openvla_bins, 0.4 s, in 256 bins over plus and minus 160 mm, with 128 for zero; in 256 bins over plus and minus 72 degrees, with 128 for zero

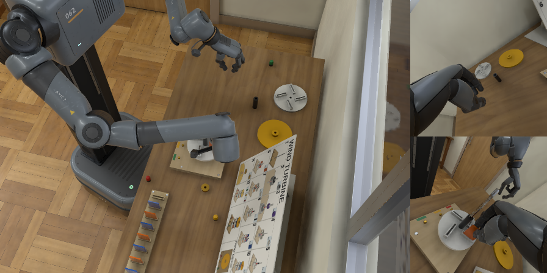R 34 15 1387, 0 40 92, -5 -91 40, 0, tips 16 41 123, 24 55 124, 6 54 124, -14 43 56. L 85 -242 1494, 5 49 87, -99 -6 9, 14, tips 17 -32 123, 25 -62 124, 6 -63 124, -13 -40 67. Base. Camera 1337, -2 -49 -87

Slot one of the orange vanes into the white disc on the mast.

127 129 130 128 128 128 0 128 128 128 128 128 128 128 128 128 128 128 128 128 128 128 128 128 128 39 128 128 128 128 128 128 128 128 128 128 128 128 128 128 128
